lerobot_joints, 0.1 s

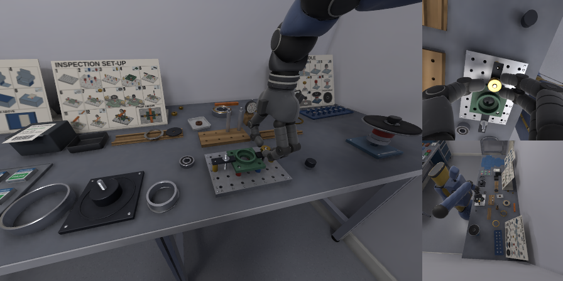R joints 150 43 -111 137 -73 45 -16, 460 -183 61, -1 0 -100, -95 -32 1, 26, tips 0 -25 159, 15 23 160, -15 23 160. Torso joints 283. Base. Head -3 34. Camera 141 -9 317, 83 -4 -56, -5 -100 0
{"j1.pos": 149.8, "j2.pos": 43.2, "j3.pos": -110.7, "j4.pos": 137.3, "j5.pos": -73.2, "j6.pos": 44.9, "j7.pos": -15.7, "grip.pos": 17, "thumb_x.pos": 0.0, "thumb_y.pos": -25.2, "thumb_z.pos": 158.6, "index_x.pos": 15.2, "index_y.pos": 23.2, "index_z.pos": 159.9, "middle_x.pos": -15.2, "middle_y.pos": 22.9, "middle_z.pos": 160.1, "t1.pos": 282.8, "forward.pos": 0.0, "left.pos": 0.0, "turn_left.pos": 0.0, "pan.pos": -3.0, "tilt.pos": 34.0}

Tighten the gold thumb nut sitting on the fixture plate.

{"j1.pos": 150.0, "j2.pos": 43.2, "j3.pos": -110.6, "j4.pos": 137.6, "j5.pos": -73.0, "j6.pos": 44.7, "j7.pos": -39.8, "grip.pos": 17, "thumb_x.pos": 0.0, "thumb_y.pos": -24.3, "thumb_z.pos": 158.5, "index_x.pos": 15.2, "index_y.pos": 22.7, "index_z.pos": 159.7, "middle_x.pos": -15.2, "middle_y.pos": 23.0, "middle_z.pos": 160.0, "t1.pos": 281.9, "forward.pos": 0.0, "left.pos": 0.1, "turn_left.pos": 0.0, "pan.pos": -3.0, "tilt.pos": 34.1}
